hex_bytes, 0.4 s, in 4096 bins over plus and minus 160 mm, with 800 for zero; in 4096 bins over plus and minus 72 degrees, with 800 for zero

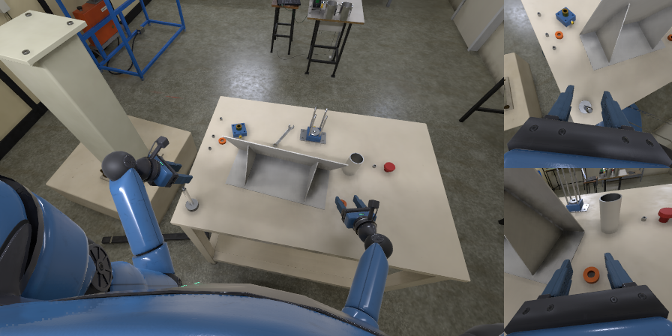R 362 813 373, -7 46 88, 100 0 8, 60. L -231 660 401, 42 81 40, 70 0 -72, 52. Base. Head 11 57. Camera 870, 0 84 54, 100 0 0

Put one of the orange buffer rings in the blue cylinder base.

7EE8018028008008005BF78A8907568037FD819731800800800800800
